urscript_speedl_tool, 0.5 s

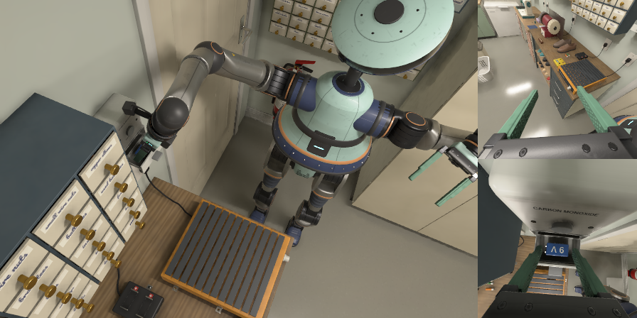R -190 751 479, -42 89 18, 38 0 92, 61. L 555 736 380, -65 58 -49, -68 -16 72, 80. Camera 2079, 7 85 52, 100 -8 0

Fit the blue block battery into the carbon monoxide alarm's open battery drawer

speedl(in_tool([-0.111, -0.003, -0.152, 0.12, 0.00, 0.06]), a=5) # right
rq_move(0) # right
speedl(in_tool([0.000, 0.000, 0.000, 0.00, 0.00, 0.00]), a=5) # left
rq_move(0) # left
